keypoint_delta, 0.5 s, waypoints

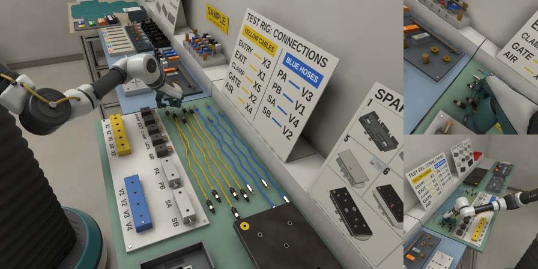R -123 594 872, -15 99 6, 90 11 43, 8, tips 18 31 107, 18 63 108, 6 43 74, -10 40 66, -22 39 59. Base. Camera 1480, 0 64 77, 100 0 0

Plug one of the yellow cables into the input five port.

R497495501501501490510502492t500500499i500501499m500500500r500500500l500500500
